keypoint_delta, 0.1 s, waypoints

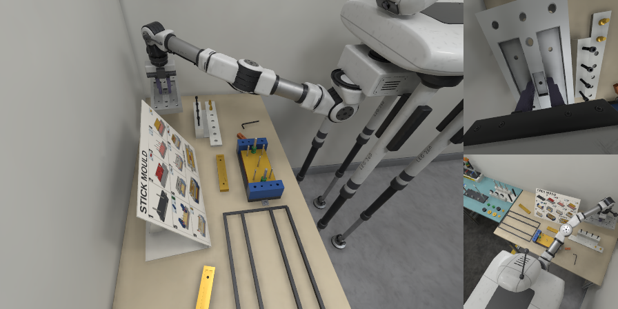R -254 538 841, 1 100 0, 97 -1 24, 27. Base. Camera 1564, 4 74 67, 100 -5 0

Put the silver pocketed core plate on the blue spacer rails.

R524453480523500508472501495 B500500500
